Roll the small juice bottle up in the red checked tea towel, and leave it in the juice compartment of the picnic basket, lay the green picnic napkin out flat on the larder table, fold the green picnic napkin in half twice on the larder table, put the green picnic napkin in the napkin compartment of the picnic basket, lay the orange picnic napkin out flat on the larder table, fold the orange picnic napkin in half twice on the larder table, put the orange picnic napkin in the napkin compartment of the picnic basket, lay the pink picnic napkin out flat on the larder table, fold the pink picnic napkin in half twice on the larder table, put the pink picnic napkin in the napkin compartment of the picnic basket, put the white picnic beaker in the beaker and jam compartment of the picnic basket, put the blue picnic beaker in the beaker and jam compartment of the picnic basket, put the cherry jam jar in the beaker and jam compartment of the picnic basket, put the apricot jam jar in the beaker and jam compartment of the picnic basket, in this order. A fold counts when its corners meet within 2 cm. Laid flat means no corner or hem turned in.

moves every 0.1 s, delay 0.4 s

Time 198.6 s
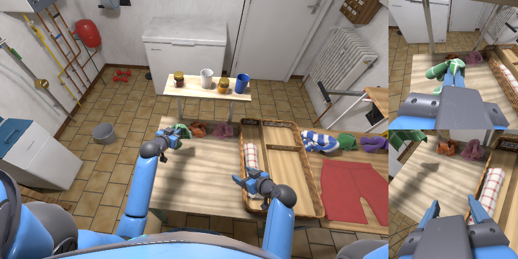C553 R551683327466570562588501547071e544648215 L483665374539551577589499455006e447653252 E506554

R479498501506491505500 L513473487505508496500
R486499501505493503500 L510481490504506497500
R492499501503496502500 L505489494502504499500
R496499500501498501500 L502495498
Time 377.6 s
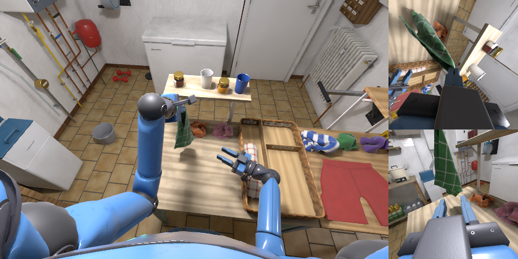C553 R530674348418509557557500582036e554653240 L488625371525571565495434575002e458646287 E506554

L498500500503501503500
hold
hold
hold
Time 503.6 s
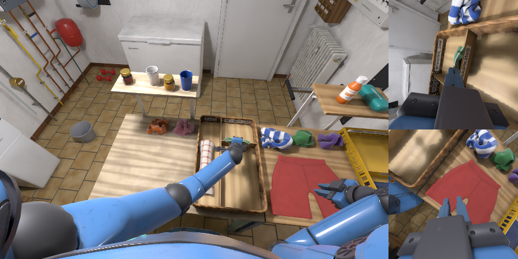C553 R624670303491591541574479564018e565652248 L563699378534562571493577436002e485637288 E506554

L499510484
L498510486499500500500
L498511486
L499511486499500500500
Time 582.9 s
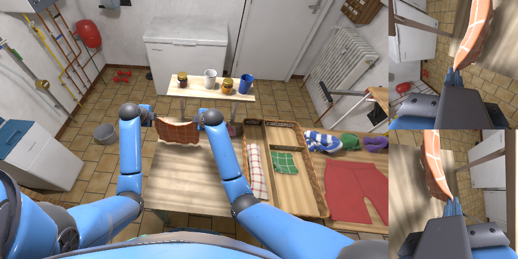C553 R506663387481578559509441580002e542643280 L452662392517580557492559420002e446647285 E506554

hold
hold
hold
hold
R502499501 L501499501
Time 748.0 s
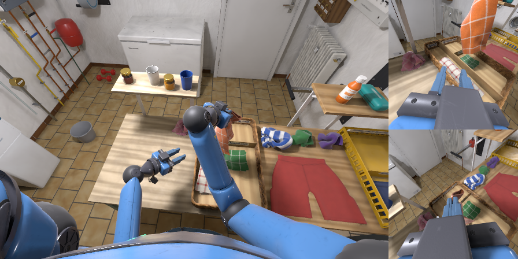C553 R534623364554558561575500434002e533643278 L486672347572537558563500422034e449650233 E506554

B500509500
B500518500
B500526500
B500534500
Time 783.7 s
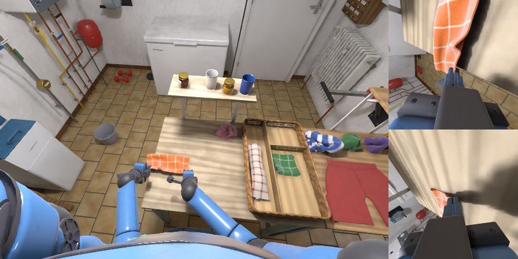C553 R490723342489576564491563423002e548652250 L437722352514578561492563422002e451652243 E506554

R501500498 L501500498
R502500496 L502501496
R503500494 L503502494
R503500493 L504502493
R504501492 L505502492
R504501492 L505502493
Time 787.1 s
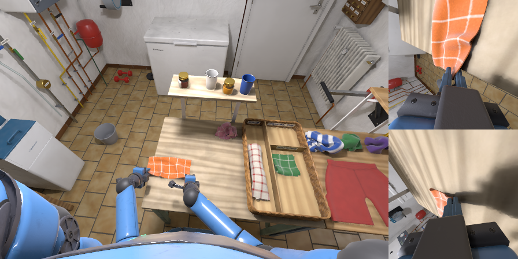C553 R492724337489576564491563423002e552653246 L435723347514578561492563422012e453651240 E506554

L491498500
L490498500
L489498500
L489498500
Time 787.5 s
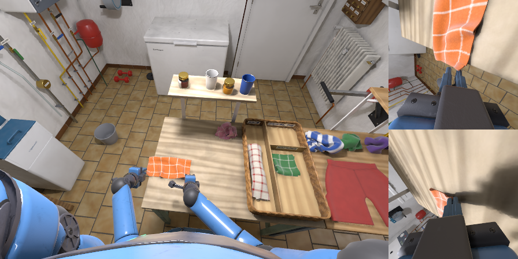C553 R492724337489576564491563423002e551653246 L431723347514578561492563422012e453651241 E506554

L490497500
L491497500
L492498500
L494499500
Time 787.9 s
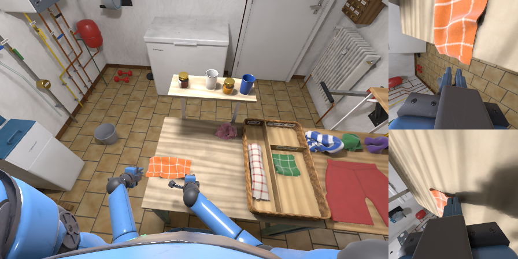C553 R492724337489576564491563423002e551652246 L426722347514578561492563423012e453652243 E506554

L497499500
L498499500
hold
hold
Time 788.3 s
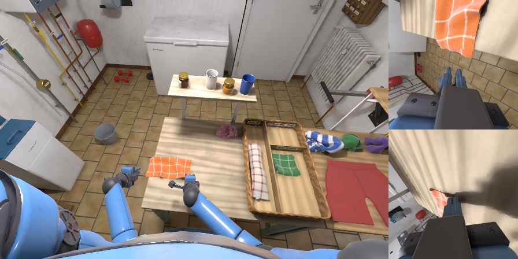C553 R492724337489576564491563423002e552652246 L423721347514578561492563422012e453652245 E506554

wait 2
R500499499e501503499 L500499500e501503499
Re502507498 Le502507498
Re502511498 Le502510497
Re503514497 Le502513497
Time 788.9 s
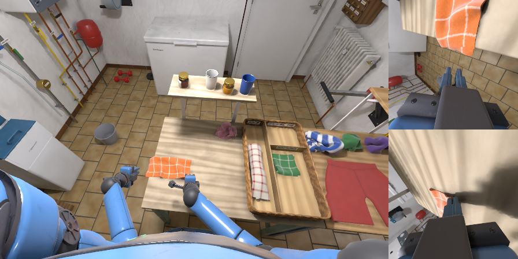C553 R492724337489576564491563423002e551652246 L422721347514578561492563422012e453652245 E506554

Re503516497 L500499500e502515497
Re503518497 Le502517497
R500499501e502519498 Le502519497
Re502520498 Le502520497
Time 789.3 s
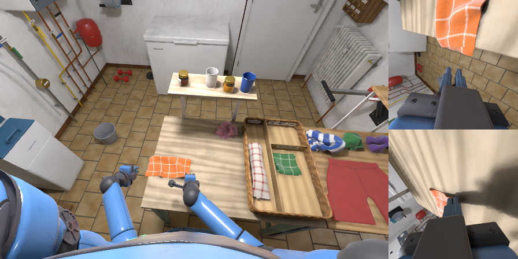C553 R492720337489576564491563423002e553653245 L422716347514578561492563422012e454652244 E506554

Re502520498 Le502520498
Re502520498 Le501519498
Re501518499 Le501518499
R500500500e501517499 L500500500e501517499
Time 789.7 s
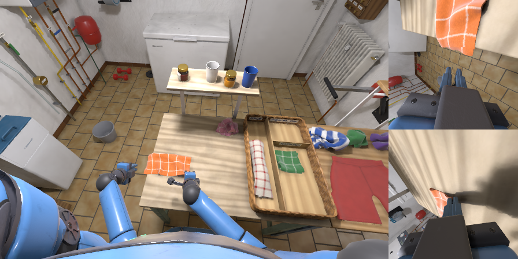C553 R492712337489576564491563423002e554651244 L422709347514578561492563422012e454650243 E506554

Re500515500 Le501515500
Re500512500 Le500512500
L500500500
R500501500e500505500 Le500505500
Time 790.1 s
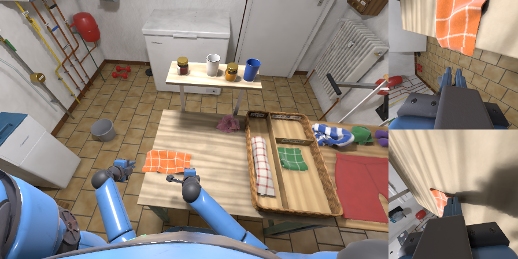C553 R492704337489576564491563423002e554652243 L422700347514578561492563422012e455651242 E506554

R500501500
hold
hold
L500501500
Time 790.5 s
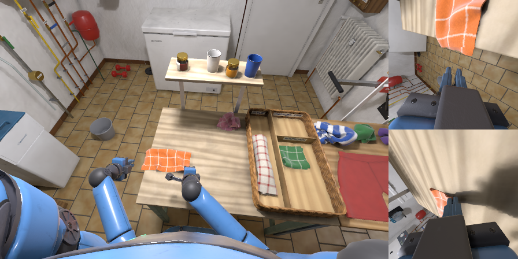C553 R492699337489576564491563423002e555653242 L422696347514578561492563422012e455651242 E506554

hold
L501500500500499500495
L502499500499497499500
L504498500498494497500
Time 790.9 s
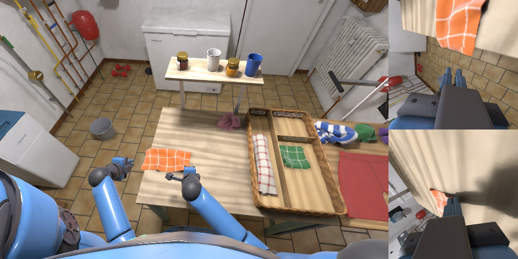C553 R492699337489576564491563423002e555653243 L422695347514578561492563422012e455651242 E506554

L506497500496491496504
L507496500494488495500
L508495500493486494500
L509494501493485494500
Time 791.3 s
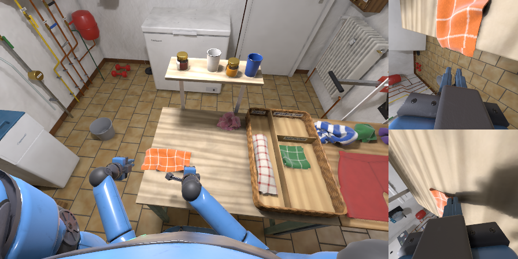C553 R492699337489576564491563423002e555653243 L423695347513578561495562422011e455651242 E506554

L510494501493485494500
L509495500493486494500
L509495500494486494500
L510495500494485493503
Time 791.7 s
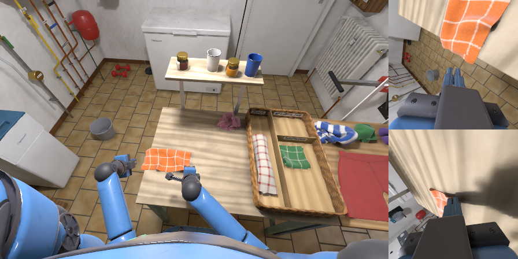C553 R492699337489576564491563423002e555653243 L426693347508583555516554417006e454651241 E506554

L510495500493486493503
L509495501493487494503
L510494500493486494503
L510494500493486494500
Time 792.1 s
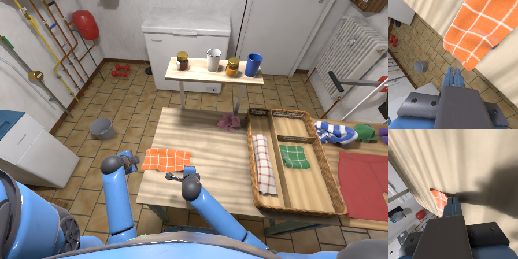C553 R492699337489576564491563423002e555653243 L430691347504588548539543419006e451652243 E506554

L510496499493486494500
L511498498493485494500
L512500498494486494500
L512503498494487494503
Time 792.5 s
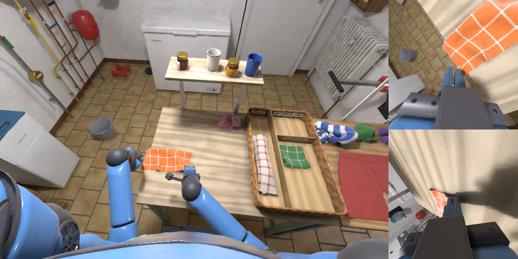C553 R492699337489576564491563423002e555653242 L434689347503592539560530425009e449652247 E506554

L512505498493486494503
L513505498493485494503
L514505497493486494503
L514504497493486494496
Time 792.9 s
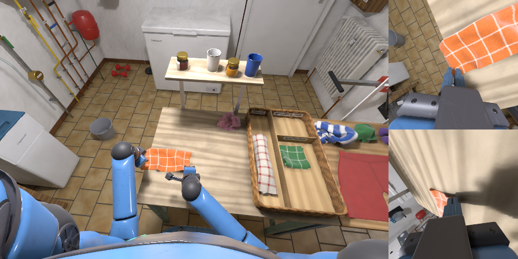C553 R492699337489576564491563423002e555653243 L439688346504595530577517438009e448653251 E506554

L514504498493485493500
L514504499494485493496
L514504498494487494500
L513503498494488495500
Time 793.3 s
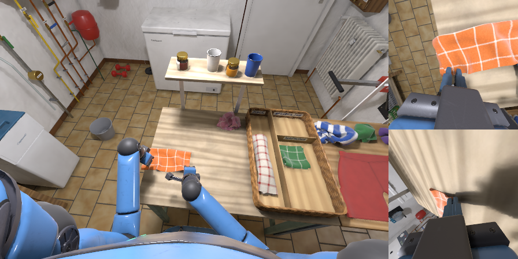C553 R492699337489576564491563423002e555653242 L445691345506598521590504456012e447653255 E506554

L511504498494488495500
L508506498496491496500
L504508499498495498500
L500509499499499499504
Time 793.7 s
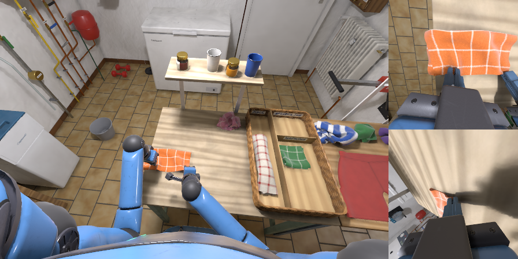C553 R492699337489576564491563423002e555653243 L452693344512598512597490480005e447653259 E506554

L498508499500500499504
L497508500
L496506500
L495504500
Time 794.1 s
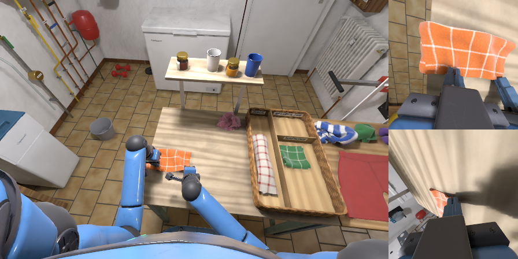C553 R492699337489576564491563423002e555653243 L454696344515598509598486489008e447652259 E506554

L495504500
L495503500500500501503
L495502501500500501497
L494502501
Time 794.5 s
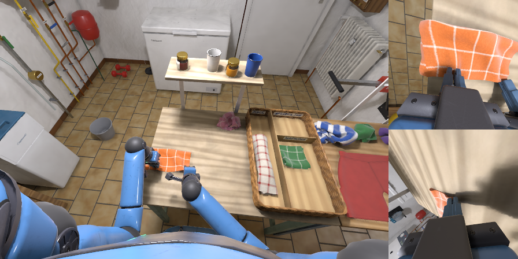C553 R492699337489576564491563423002e555653243 L452699344516598509598485489008e447653259 E506554

L494501500500500500496
L494500500
L495500501500500500506
L497500501
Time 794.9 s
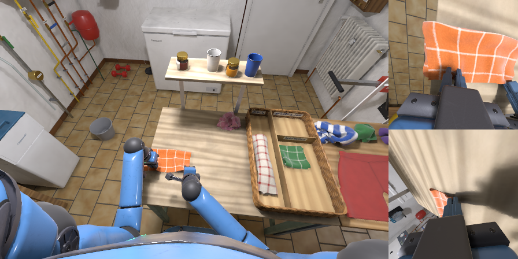C553 R492699337489576564491563423002e555653243 L450700344515598509598486489011e447653259 E506554

hold
hold
hold
hold
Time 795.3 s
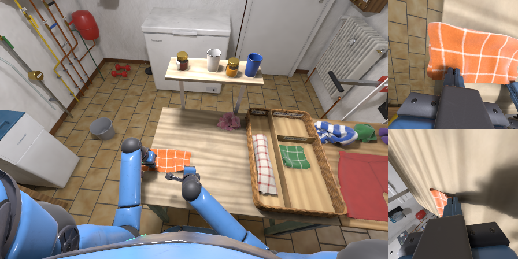C553 R492699337489576564491563423002e555653243 L448701344515598509598486489005e447652260 E506554

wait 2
L500502500
L500503500
L500503499
hold
L498502500
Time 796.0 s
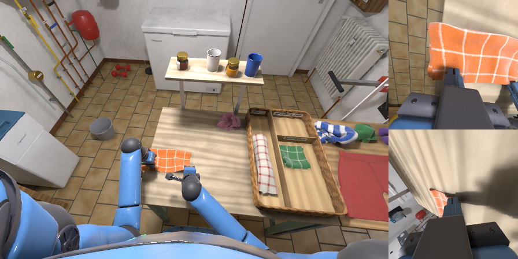C553 R492699337489576564491563423002e555653243 L448701344515598509598486489003e447652260 E506554

L496501501
L495501501
L496501501
L496501500
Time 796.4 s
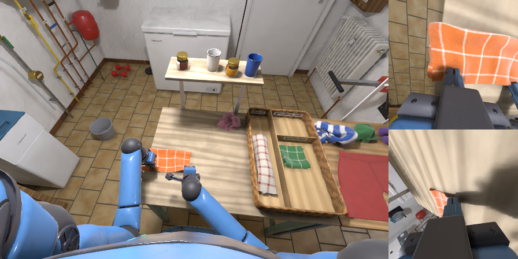C553 R492699337489576564491563423002e555653243 L447701344515598510598486489003e447652260 E506554

L496501500
L496501501
L496501501
L495501501
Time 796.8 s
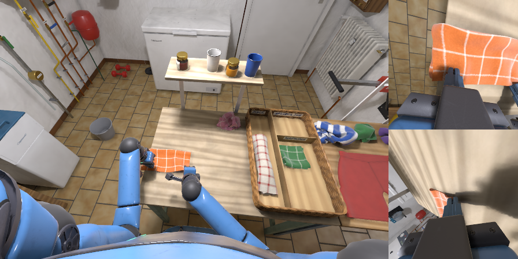C553 R492699337489576564491563423002e555653243 L446701345515598509598486489003e447652260 E506554

L495501501
L496501501
L496501501
hold
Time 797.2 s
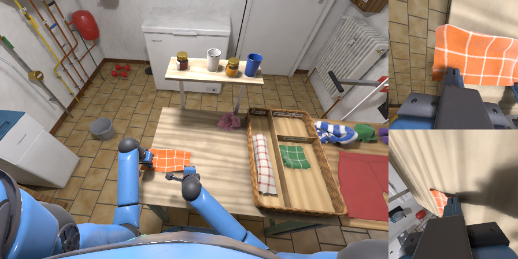C553 R492699337489576564491563423002e555653243 L444701345515598509598486489003e446652261 E506554

hold
hold
R500500500500500500515
R500500500500500500511
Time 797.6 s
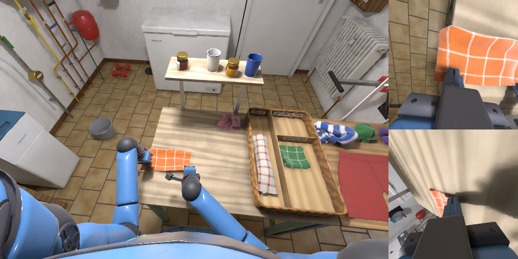C553 R492699337489576564491563423002e555653243 L443701346515598509598486489003e446652262 E506554

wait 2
L500500500
hold
L500499500
R500499500 L500497500
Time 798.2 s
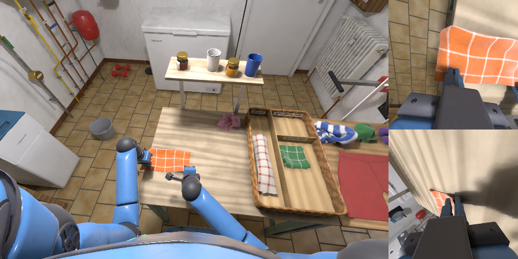C553 R492699337489576564491563423017e555653243 L442701346515598509598486489003e446652262 E506554

L501496500
L501495500
L501495499
L500496499
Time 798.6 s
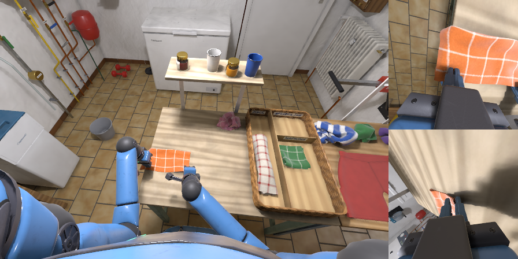C553 R492699337489576564491563423013e555653242 L442701346515598509598486489003e446652262 E506554

L501498499
L501499500
R500500500 L500499500
hold
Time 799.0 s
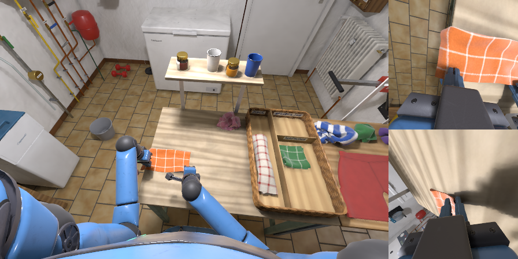C553 R492699337489576564491563423013e555653242 L443699345515598509598486489003e446652262 E506554

hold
L500500500500500500540
L500500500500500500540
L500500500500500500540
R501500499 L500499500500500500540
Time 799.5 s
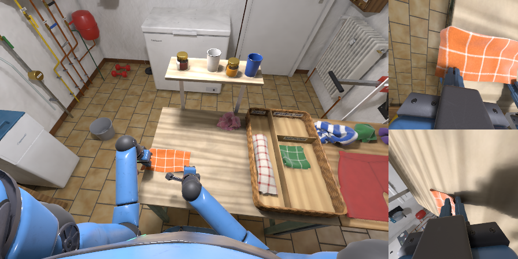C553 R492699337489576564491563423013e555653242 L443699345515598509598486489003e446652262 E506554

L500499500500500500540
R500500500 L500500500500500500535
hold
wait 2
R501499499 L499498500
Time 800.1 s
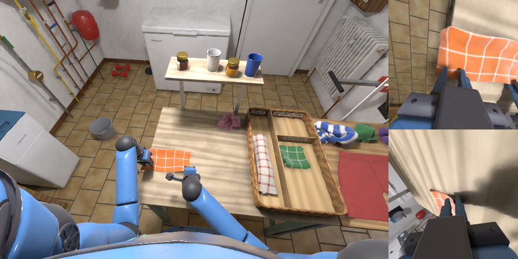C553 R492699336489576564491563423013e555653242 L443698345515598509598486489036e446652262 E506554

R503499499 L498497500
R506499498 L497496501501500499500
R508498498 L496494502501500498500
R511497498 L495493503500500496500
R513497497 L494492505501500494500
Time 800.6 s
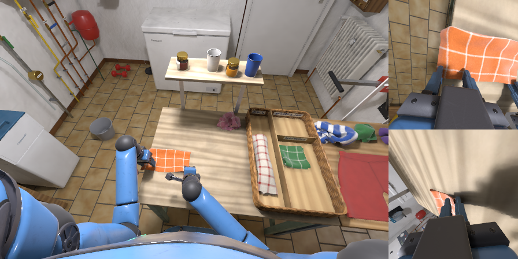C553 R492699336489576564491563423013e555653242 L442698345515598509598486489050e446652262 E506554

R515496497 L492491506502499491500
R518494496500499499500 L491491505502499489500
R519492496500497497500 L492493504502499489500
R519491495500494495500 L493495504502499489500
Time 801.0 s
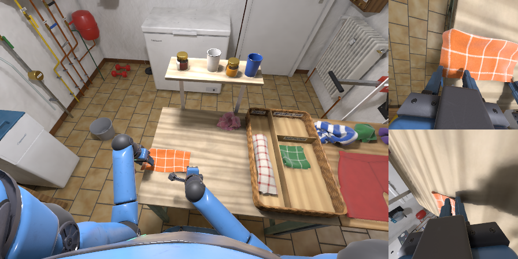C553 R497698335489576563491563423013e558652239 L441695347520597510598481489050e445652264 E506554

R520489495500491493500 L493498503502499490500
R521488495499488492500 L493500502502498491500
R521487496499487491500 L494501502501498492500
R521487496500486490500 L494501501501499492500
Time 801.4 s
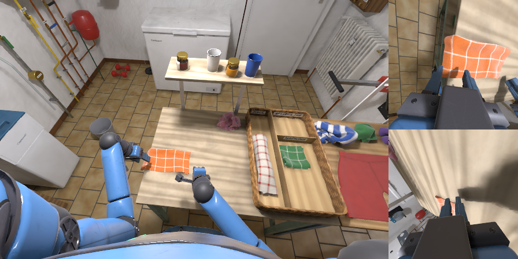C553 R503696334489577563494563422013e561652235 L437692349533593513594468490050e443652266 E506554

R522486496500486490500 L493501501501499492500
R523486496500486490500 L493501501501499492500
R523485497500486490500 L493501501501499492500
R522485496500486490500 L494501502501498492500
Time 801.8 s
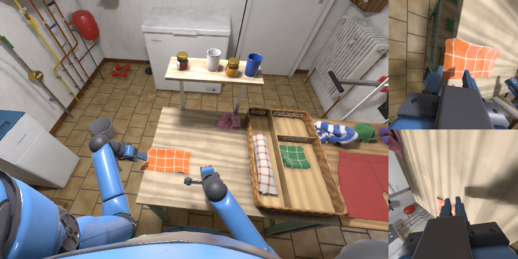C553 R512690332487579560515562423013e563651229 L434692350546587516589455491050e441651268 E506554

R522485496500486489500 L494502502501498491500
R522485496499486489500 L494502501501499491500
R522486496499486490500 L493501501501499492500
R522486496500486490500 L493501501501499492500
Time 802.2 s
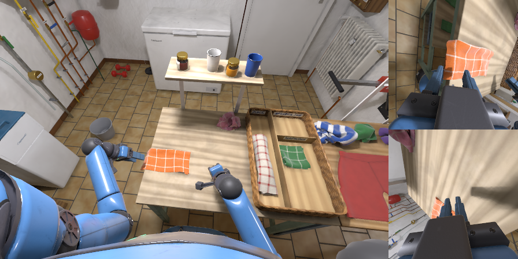C553 R523684330486581557541557429013e563650224 L431693350557580518582444491050e438651271 E506554

R524486496500486490500 L494501502501498492500
R526487495500486490500 L494502502501498492500
R529488495500486490500 L496504502501499492500
R533489495501485490500 L497505502501499491500
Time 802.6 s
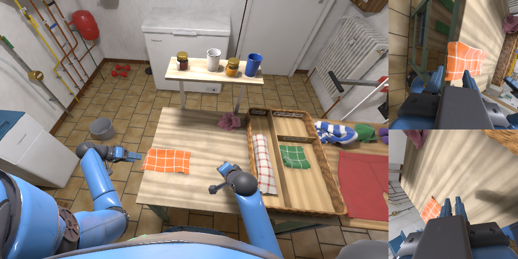C553 R532677328487583554564549440013e560650222 L429694351567572521574433492050e435650273 E506554

R537489495502485491500 L499506501500498491500
R539489494502486491500 L500506501500498491500
R539489494502486490500 L501507502500499491500
R538490494502485490500 L501507502500499492500
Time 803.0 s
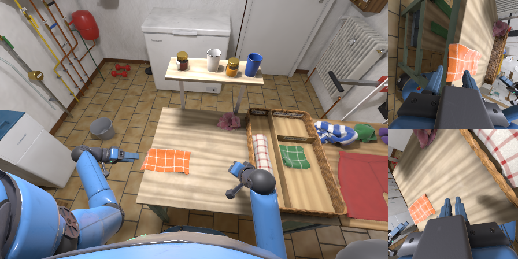C553 R546671325488585551584536459013e554650221 L426695352576561523564423492050e430648276 E506554

R539490494502485491500 L500507502500498492500
R541490493502486491500 L500508501500498491500
R541490494502486491500 L500508501500499491500
R539491494502486491500 L500507502500499492500
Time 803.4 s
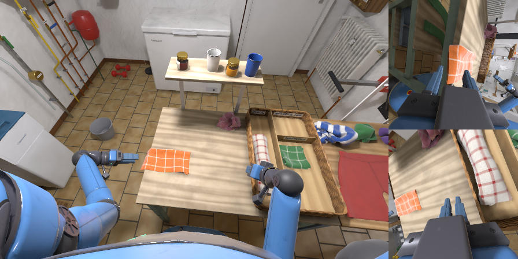C553 R561666323488585551594527478013e549650223 L426698353583551525553416494050e427647279 E506554

R533493495502488493500 L499505502500499494500
R525495497501491494500 L499504500499499495500
R516497499501495496500 L499502500
R507498500500498498500 L499501500500500499500
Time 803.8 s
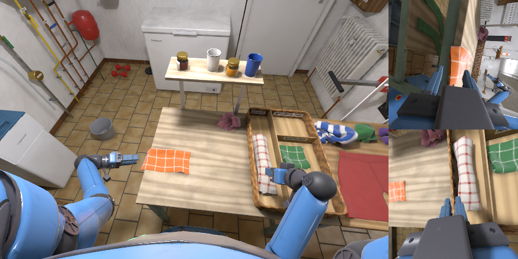C553 R579662320488585551599514501013e547652232 L426701353588539527542409495050e422644283 E506554

R503499500
L500500500
hold
hold
